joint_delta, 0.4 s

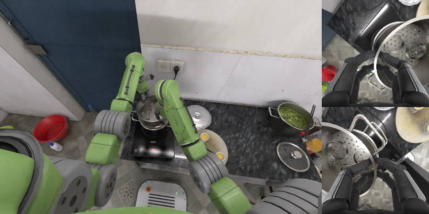R joints -33 -13 72 55 126 141 -69, 450 40 1032, 6 5 -100, -69 -72 -7, 0, tips 18 -9 145, 18 5 146, -18 6 145, -18 -8 146. L joints -1 11 69 22 53 -133 98, 575 170 1028, -7 -7 -100, -69 -72 10, 0, tips 18 9 146, 18 -6 146, -18 -6 146, -18 9 145. Torso joints 829. Base. Camera 105 10 1663, 55 7 -83, 12 -99 0

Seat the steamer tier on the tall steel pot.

R503494471526524468525501t501528482i500461469m500461471r500542468 L494493483518476526485500t501469480i499539471m499537473r499458468 B500500500
